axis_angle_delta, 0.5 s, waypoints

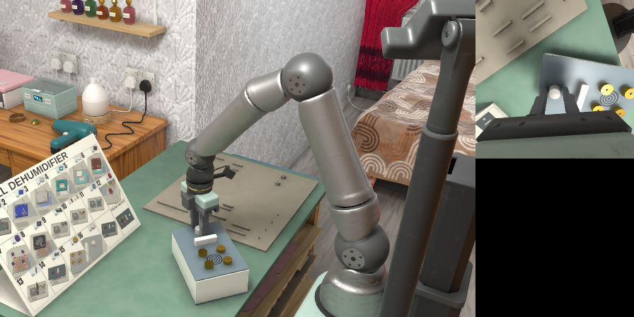R 468 -30 98, 0 0 -100, -90 43 0, 30. Base. Camera -121 943 921, 39 -79 -47, -88 -47 5

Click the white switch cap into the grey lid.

position: 0.0 -0.1 1.3; rotation: -0.14 0.99 -0.08 0.1
base: 0.0 0.0 0.0
